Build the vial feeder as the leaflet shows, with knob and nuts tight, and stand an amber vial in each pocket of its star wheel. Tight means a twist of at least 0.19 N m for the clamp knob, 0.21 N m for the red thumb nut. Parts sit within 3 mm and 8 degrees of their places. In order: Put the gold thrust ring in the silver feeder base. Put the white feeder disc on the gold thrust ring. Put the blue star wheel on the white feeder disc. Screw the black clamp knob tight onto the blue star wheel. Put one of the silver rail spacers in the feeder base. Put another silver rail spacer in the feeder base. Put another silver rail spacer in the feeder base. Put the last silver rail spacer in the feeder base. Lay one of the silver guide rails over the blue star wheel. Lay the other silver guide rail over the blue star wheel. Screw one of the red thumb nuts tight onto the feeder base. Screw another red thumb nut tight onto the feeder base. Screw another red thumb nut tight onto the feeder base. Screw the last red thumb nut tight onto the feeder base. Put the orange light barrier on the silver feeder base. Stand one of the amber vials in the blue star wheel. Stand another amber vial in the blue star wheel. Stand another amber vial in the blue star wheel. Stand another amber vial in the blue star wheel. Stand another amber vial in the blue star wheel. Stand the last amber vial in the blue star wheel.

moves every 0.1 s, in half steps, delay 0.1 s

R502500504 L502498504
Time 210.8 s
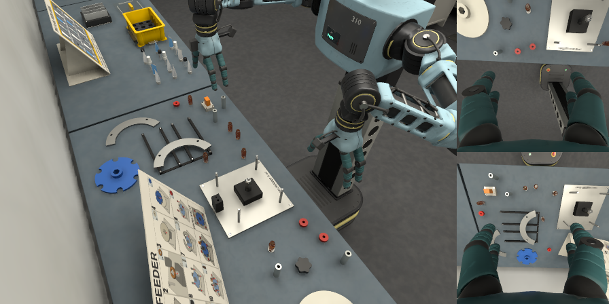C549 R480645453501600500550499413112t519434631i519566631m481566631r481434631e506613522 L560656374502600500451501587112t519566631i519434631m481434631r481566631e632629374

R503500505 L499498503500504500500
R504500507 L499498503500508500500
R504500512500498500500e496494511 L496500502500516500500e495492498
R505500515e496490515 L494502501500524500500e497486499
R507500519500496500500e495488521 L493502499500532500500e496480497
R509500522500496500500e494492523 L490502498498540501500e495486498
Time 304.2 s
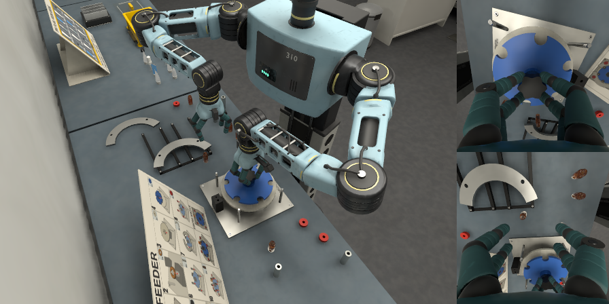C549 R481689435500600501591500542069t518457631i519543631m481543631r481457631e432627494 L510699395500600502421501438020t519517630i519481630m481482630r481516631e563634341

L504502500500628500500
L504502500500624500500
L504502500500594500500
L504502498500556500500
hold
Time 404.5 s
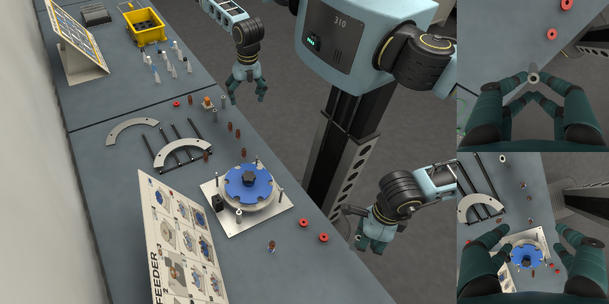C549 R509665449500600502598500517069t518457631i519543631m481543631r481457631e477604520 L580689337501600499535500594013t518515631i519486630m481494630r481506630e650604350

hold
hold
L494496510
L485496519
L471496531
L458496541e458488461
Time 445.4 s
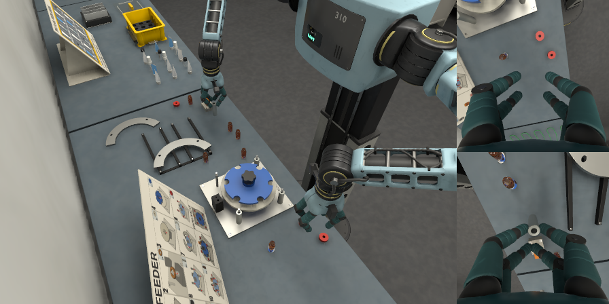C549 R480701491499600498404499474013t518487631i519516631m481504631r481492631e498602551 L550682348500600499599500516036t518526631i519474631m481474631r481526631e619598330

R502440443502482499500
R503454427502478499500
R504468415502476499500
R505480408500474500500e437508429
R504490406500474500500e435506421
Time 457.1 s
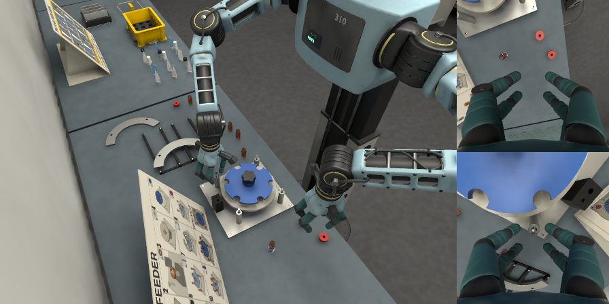C549 R480709408499600496449497414036t518474631i519526631m481525631r481474631e481620477 L550682348500600499599500516036t518526631i519474631m481474631r481526631e620599330

R500448504502508499500
R501444502502508499500
R504444503504508498500
R501446502504508498500
R502452504
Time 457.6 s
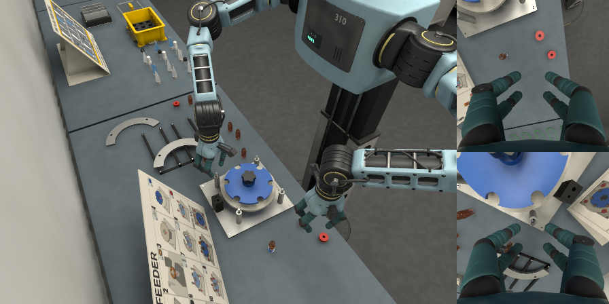C549 R480699408500600498445498416036t518474631i519526631m481525631r481474631e479615479 L550682348500600499599500516036t518526631i519474631m481474631r481526631e620599330

R501462502502506499500
R502474504
hold
hold
R501498502
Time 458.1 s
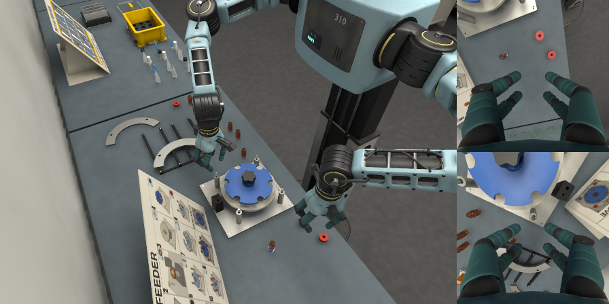C549 R480693408500600499443499418036t518474631i519526631m481525631r481474631e478612480 L550682348500600499599500516036t518526631i519474631m481474631r481526631e620599330

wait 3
Rt500496501i500504501m500505501r500495501
Rt500485503i500516503m500516503r500484503
Rt500474502i500530502m500530502r500470502
Rt500467499i500532500m500533500r500468500
Ri500527497m500528497r500472497
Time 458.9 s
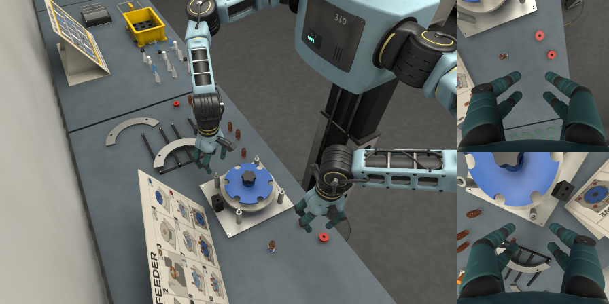C549 R480693408500600499443499418062t518460634i519539634m481538634r481462634e478612480 L550682348500600499599500516036t518526631i519474631m481474631r481526631e620599330

Rt500485497
hold
Ri500504499
Rt500502500i500497500m500497500r500503500
R498498505500504500500t500512500i500488500m500488500r500512500
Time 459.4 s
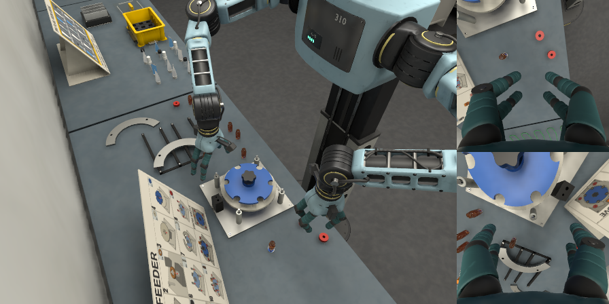C549 R480693408500600499443499418112t518435631i519565631m481566631r481434631e478612479 L550682348500600499599500516036t518526631i519474631m481474631r481526631e620599330

R494498510500510500500r500512500
R488498517500518500500t500510500i500489500m500489500r500511500
R483498524498526501500t500510499i500489499m500490499r500511499
R479498529497534499500t500511497i500489497m500490499r500511498
R475498531499542498500t500511493i500488492m500489494r500511493
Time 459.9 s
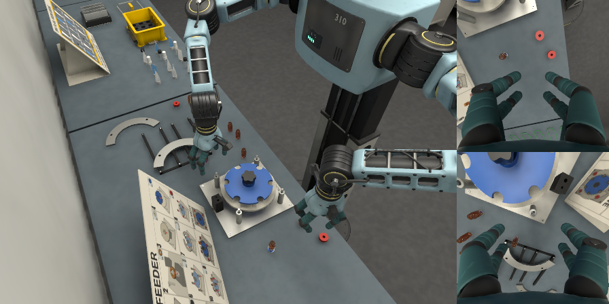C549 R478693410500600499435499424082t518451631i519549631m481550631r481450631e478612481 L550682348500600499599500516036t518526631i519474631m481474631r481526631e620599330

R472500534500546500500t500515485i500485485m500488487r500514486
R473502536500548500500t500515484i500485484m500483482r500516483
R472502539500548500500t501504499i500497500m500496500r500504500
R473502540500546500500t500498499i500500497m500500497r500500497
R472500539500546500500t500499499i500501499m500502499r500499499
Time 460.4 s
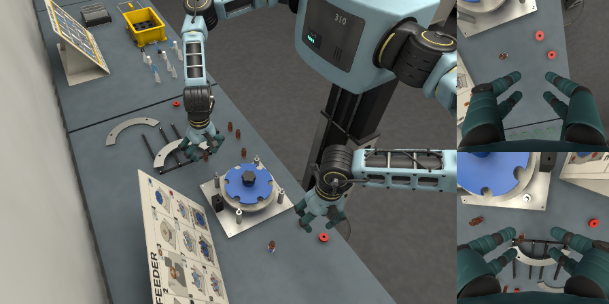C549 R474693416500600498416499445046t519469617i519532617m481533618r481468618e476611488 L550682348500600499599500516036t518526631i519474631m481474631r481526631e620599330

R472500539500548500500t499504495i500494495m500495495r500505495
R473498536500548500500t500501497i500499497m500499497r500501497
R472498534500548500500t500503496i500496495m500494494r500505495
R472498534500548500500t500502499i500498499m500498499r500502499
R473498536500548500500t500503498i500497497m500497497r500503497
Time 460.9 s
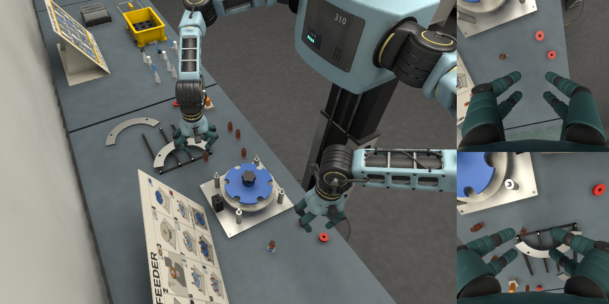C549 R468693423499600498402499478044t519470614i519530614m481531616r481469615e475611494 L550682348500600499599500516036t518526631i519474631m481474631r481526631e620599330

R472500539500548500500t500502499i500497499m500498499r500502499
R472500539500548500500t500501499i500499499m500498498r500501498
R472500539500546500500t500501499i500498499m500498499r500502499
R473498536500546500500t500499500i500501500m500499499r500500499
R473498536500548500500m500500499
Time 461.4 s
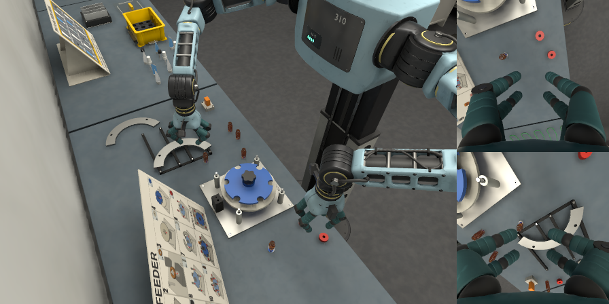C549 R463693430499600498400499507039t519472613i519528613m481529614r481472613e475611500 L550682348500600499599500516036t518526631i519474631m481474631r481526631e620599330

R473496536500548500500t500499500i500501500
R472498537500548500500
R472502537500546500500
R470510538501548502500
R468518539501548502500
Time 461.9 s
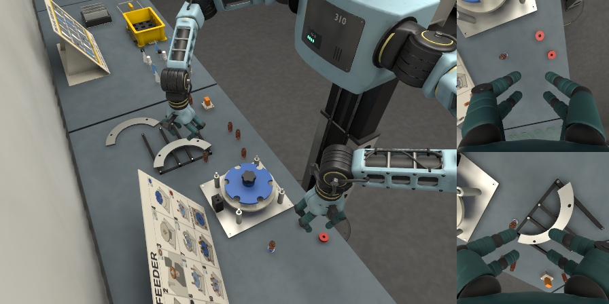C549 R458693436499600499408500539041t519472613i519528613m481529613r481472613e475611506 L550682348500600499599500516036t518526631i519474631m481474631r481526631e620599330

R469522540500548500500
R469522540500546500500
R470522542500548500500
R470524542500548500500
R472526541500548500500
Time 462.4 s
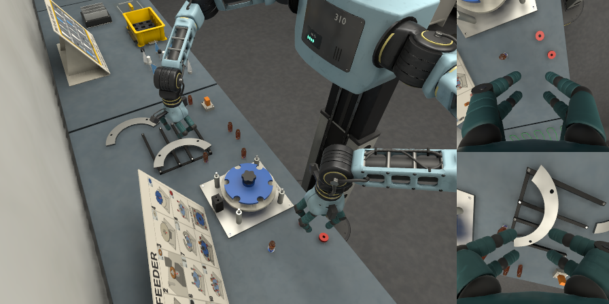C549 R452697444499600499427499569041t519472613i519528613m481529613r481472613e476613510 L550682348500600499599500516036t518526631i519474631m481474631r481526631e620599330

R471526539501546502500
R475532535501542502500
R480540530501534502500
R488550520500524500500
R492556511
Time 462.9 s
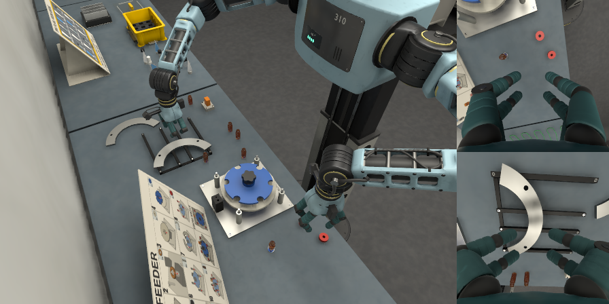C549 R447704451498600500450499587041t519472613i519528613m481529613r481472613e477615512 L550682348500600499599500516036t518526631i519474631m481474631r481526631e620599330

R498552505
R502542504
R504526503
hold
hold
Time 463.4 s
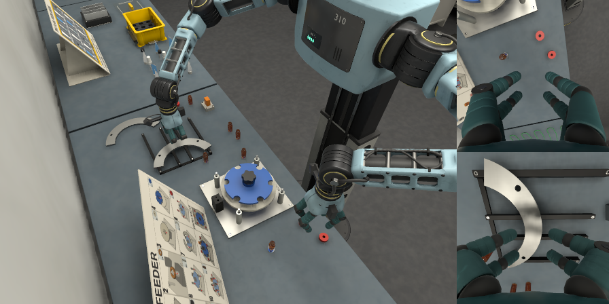C549 R446712451499600500453499588041t519472613i519528613m481529613r481472613e478619510 L550682348500600499599500516036t518526631i519474631m481474631r481526631e620599330

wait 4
R500498500
hold
hold
hold
R503500501
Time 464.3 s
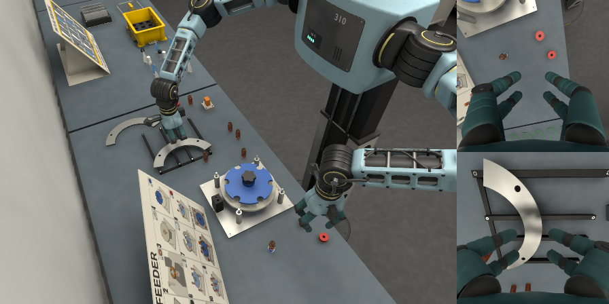C549 R446713451499600500453499588041t519472613i519528613m481529613r481472613e478620509 L550682348500600499599500516036t518526631i519474631m481474631r481526631e620599330

R503504501
R505508502
R505512502
R505512502
R504514503498502501500
R504514503e500502491
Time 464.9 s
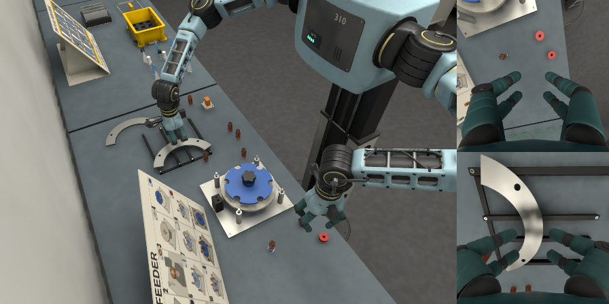C549 R446715451499600500453499588041t519472613i519528613m481529613r481472613e478620509 L550682348500600499599500516036t518526631i519474631m481474631r481526631e620599330

R504516503
R503516501
R501516502
R501514502
R501514502
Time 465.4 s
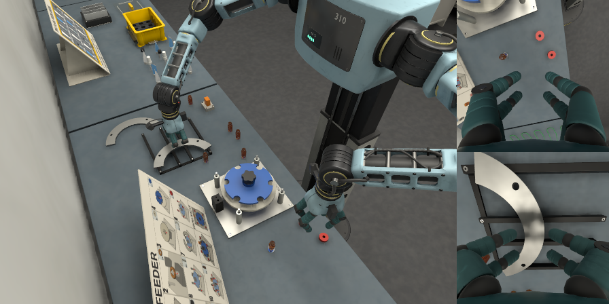C549 R447718451498600500454499589041t519472613i519528613m481529613r481472613e479621507 L550682348500600499599500516036t518526631i519474631m481474631r481526631e620598330

R501514502
R503516501
R503516501
R503514501
R501514502
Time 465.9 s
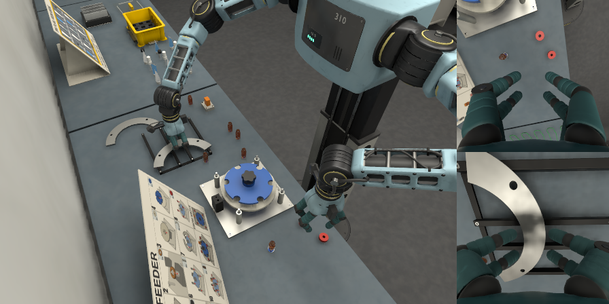C549 R447721451498600500454500589041t519472613i519528613m481529613r481472613e479623506 L550682348500600499599500516036t518526631i519474631m481474631r481526631e620598330

R503512501
R503512501
R503510501
hold
R502506504
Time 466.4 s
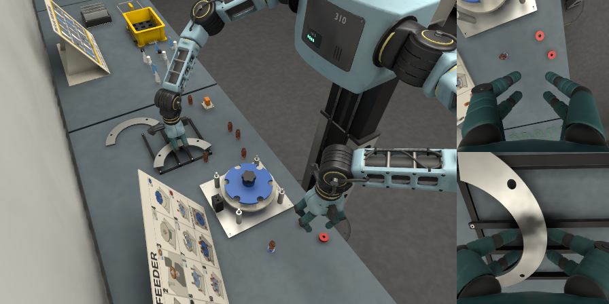C549 R447724451498600500454499589041t519472613i519528613m481529613r481472613e480624505 L550682348500600499599500516036t518526631i519474631m481474631r481526631e620598330

R502504504
R501504502
R501504502
R501504502
R501504502
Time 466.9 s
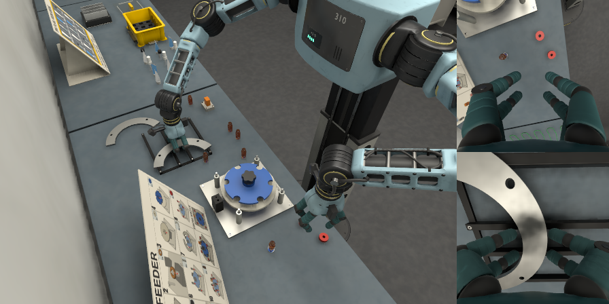C549 R447725451498600500454499589040t519472613i519528613m481528613r481472613e480625504 L550682348500600499599500516036t518526631i519474631m481474631r481526631e620598330

R501506502
R501498502
hold
hold
hold
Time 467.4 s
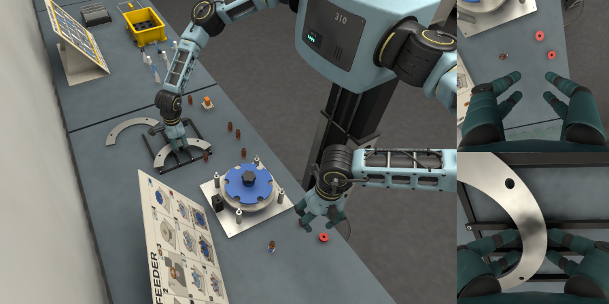C549 R447725451498600500454499589040t519472613i519528613m481528612r481472612e480625504 L550682348500600499599500516036t518526631i519474631m481474631r481526631e620598330

hold
hold
Rt500503497i500497497m500497497r500503497
R501500502
R499500503
Rt500504498i500497498m500497498r500503498
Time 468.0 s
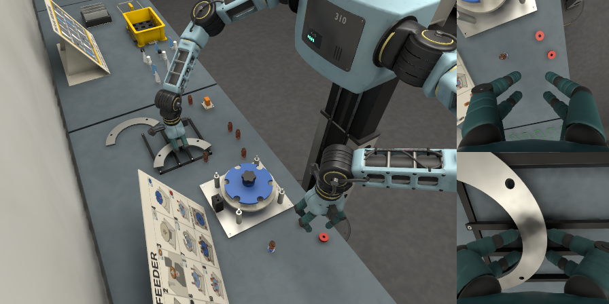C549 R447725451498600500454499589036t519474610i519526611m481527611r481474611e480625504 L550682348500600499599500516036t518526631i519474631m481474631r481526631e620598330

Rt500504499i500496499m500496499r500504499
Rt500505499m500496499r500504499
Rt500499500i500495500m500495500r500505500
Rt500501500i500499500m500499500r500501500
Rt500502499i500497498m500497498r500503498
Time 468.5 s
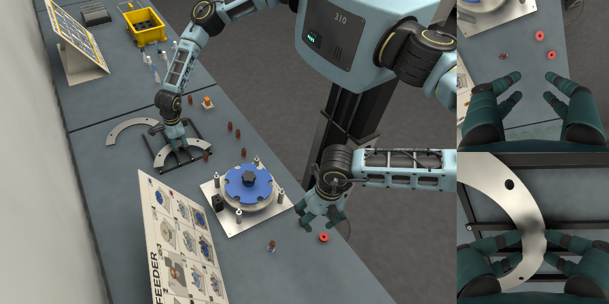C549 R447725451498600500454499589028t519477609i519522610m481522609r481478609e480625504 L550682348500600499599500516036t518526631i519474631m481474631r481526631e620598330

Rt500504498i500496497m500496497
Rr500504498
R502502504t500503499m500496499r500504499
Ri500496499m500496499
Rt500504498i500495498r500505498
Rm500495498r500506497
Ri500494497m500494497
Rt500505497i500493497m500493497r500507496
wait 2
R502498504
R502496504
R502490504500500500500
R501486502
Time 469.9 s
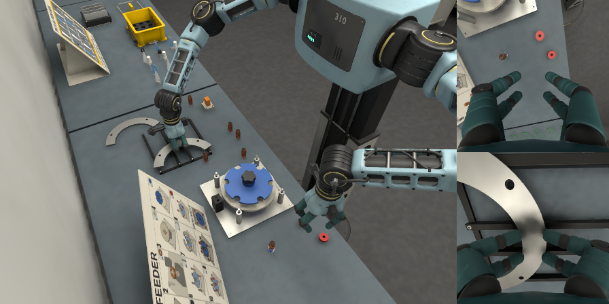C549 R447724451498600500454499589025t519479608i519520608m481520608r481479608e480625504 L550682348500600499599500516036t518526631i519474631m481474631r481526631e620598330

R501480502
R502476499
R502474499
R502472499
R503478501
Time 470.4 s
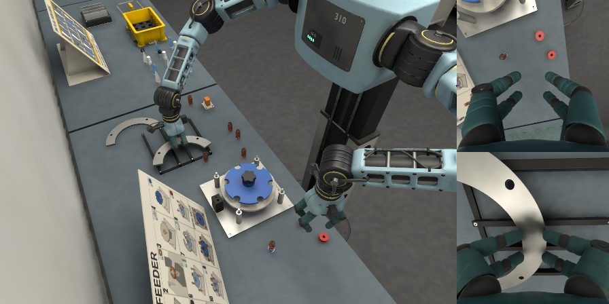C549 R447721451498600500454499589025t519479608i519520608m481520608r481479608e479623506 L550682348500600499599500516036t518526631i519474631m481474631r481526631e620598330

hold
hold
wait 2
R501488502
R504478503
R502462504
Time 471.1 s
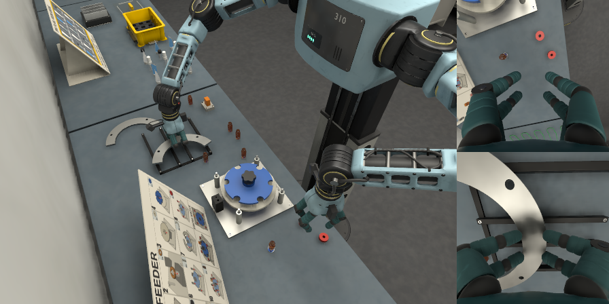C549 R447719451498600500454499589025t519479608i519520608m481520608r481479608e479622507 L550682348500600499599500516036t518526631i519474631m481474631r481526631e620598330

R502448504
R503434501
R507424496
R517426494
R529432487501500497500
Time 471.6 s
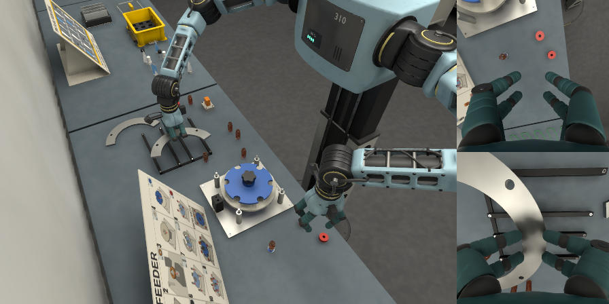C549 R447709451498600500454499589025t519479608i519520608m481520608r481479608e478617511 L550682348500600499599500516036t518526631i519474631m481474631r481526631e620598330

R544442480
R554454473
R563468466
R570482460
R573492459
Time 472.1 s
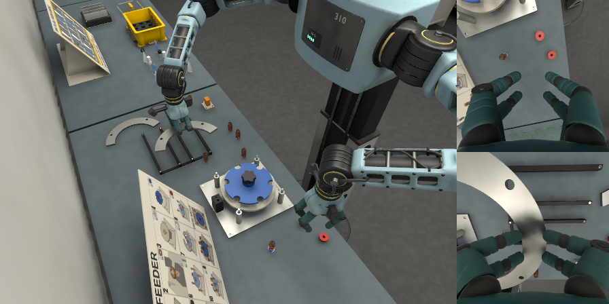C549 R455698447499600500454499589025t519479608i519520608m481520608r481479608e477613514 L550682348500600499599500516036t518526631i519474631m481474631r481526631e620598330

R575496458
R576496459
R574496460
R575496462
R578494463
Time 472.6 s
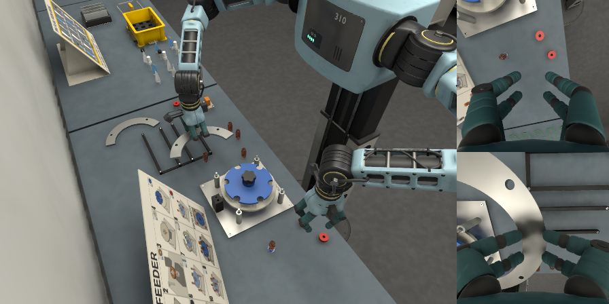C549 R467697439499600500454499589025t519479608i519520608m481520608r481479608e477614509 L550682348500600499599500516036t518526631i519474631m481474631r481526631e620598330

R575496462e498504461
R572496461
R571498459
R571498459
R573500459
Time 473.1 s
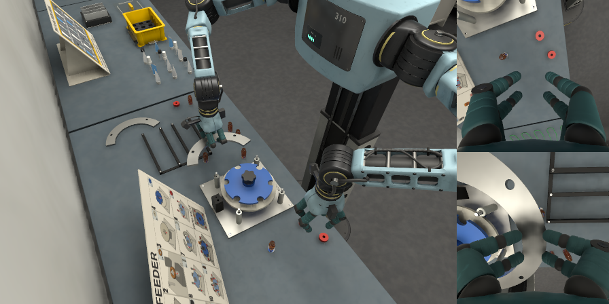C549 R483697430499600501454499589025t519479608i519520608m481520608r481479608e476615502 L550682348500600499599500516036t518526631i519474631m481474631r481526631e620598330

R572502457
R564510459
R554516461
R541522470
R529524481
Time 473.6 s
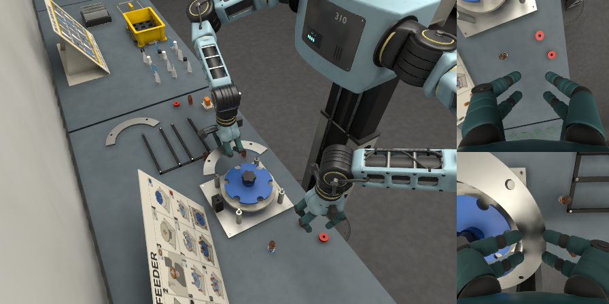C549 R496698422499600501454499589025t519479608i519520608m481520608r481479608e478619492 L550682348500600499599500516036t518526631i519474631m481474631r481526631e620598330

R517522489t500505498i500492496m500493496r500508496
R509518495
hold
hold
hold
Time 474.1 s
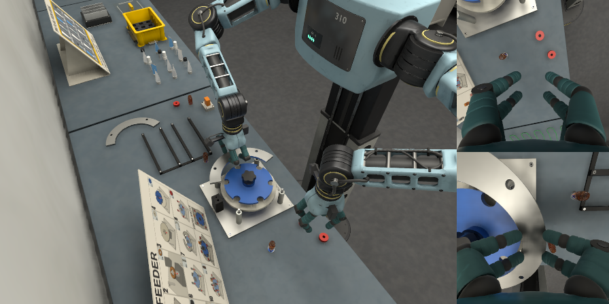C549 R499703419499600501454499589025t519479609i519520609m481520608r481479609e479622488 L550682348500600499599500516036t518526631i519474631m481474631r481526631e620598330

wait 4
R503502501
R504504503
R506508504
R506510504498498501500
R506510504
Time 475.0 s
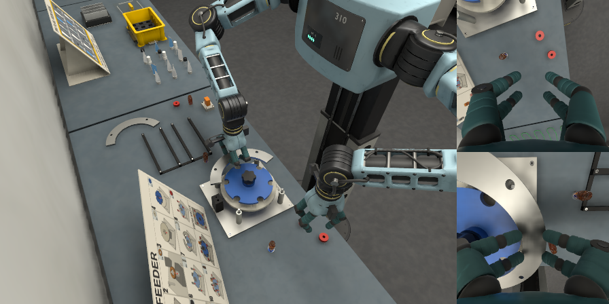C549 R500703418499600500454499589025t519479609i519520609m481520608r481479609e480622488 L550682348500600499599500516036t518526631i519474631m481474631r481526631e620598330

R505510502
R504506503500500500500
hold
R502500504
hold
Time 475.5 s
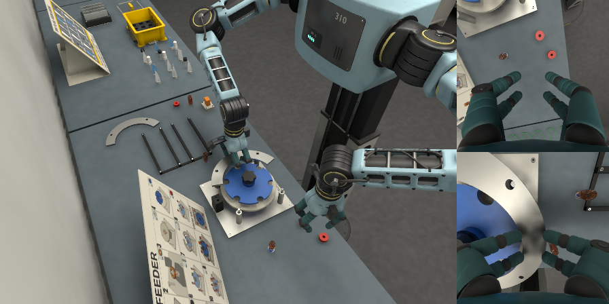C549 R500705418499600500453499588025t519479609i519520609m481520608r481479609e480623487 L550682348500600499599500516036t518526631i519474631m481474631r481526631e620598330

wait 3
R499498503
R498500501
R498502501
R500502500
R501502502
